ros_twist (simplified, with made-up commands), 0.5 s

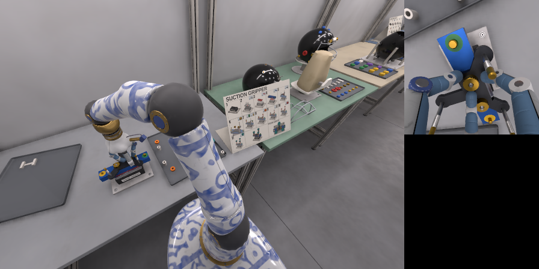R 478 200 118, -1 0 -100, -63 77 1, 31, tips 0 -24 147, 20 12 147, -21 12 146. Base. Head -30 47. Camera 9 111 657, 59 -34 -73, -50 -87 0

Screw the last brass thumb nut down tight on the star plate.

twist: {linear: {x: 0.000, y: 0.000, z: 0.000}, angular: {x: 0.00, y: 0.00, z: 0.00}}
gripper: {position: 0.021}
thumb: {thumb_x: 0.000, thumb_y: 0.003, thumb_z: 0.000}
index: {index_x: -0.014, index_y: -0.010, index_z: 0.000}
middle: {middle_x: 0.012, middle_y: -0.008, middle_z: 0.000}
cmd_vel: {linear: {x: 0.000, y: 0.000}, angular: {z: 0.000}}
head: {pan: 0.00, tilt: 0.00}
